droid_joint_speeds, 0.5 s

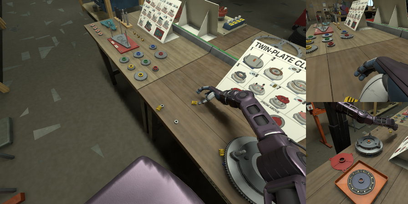R joints 67 -3 -85 39 121 -44 -13, 534 199 916, -47 48 -74, 72 69 0, 60, tips 13 3 105, 20 76 105, 6 75 105, -8 34 56, -18 33 50. Torso joints 719. Base. Head 50 55. Camera 98 55 1430, 37 44 -82, 77 -64 0

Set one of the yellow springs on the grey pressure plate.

[0.00, 0.00, 0.00, 0.00, 0.00, 0.00, 0.00, 0.26, 0.000, -0.026, -0.003, -0.013, 0.026, -0.003, -0.002, -0.076, -0.070, 0.000, 0.000, 0.000, 0.000, 0.000, 0.000, 0.000, 0.000, 0.000, 0.000, 0.00, 0.00]
